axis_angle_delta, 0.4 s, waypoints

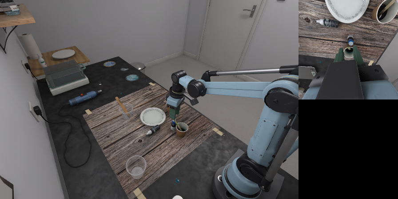R 360 -16 124, 0 0 -100, 34 -94 0, 30. Camera 6 388 657, 63 -45 -64, -60 -80 -2

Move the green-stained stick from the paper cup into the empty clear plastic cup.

position: -0.3 -0.1 -3.7; rotation: 0.13 -0.07 -0.99 0.6
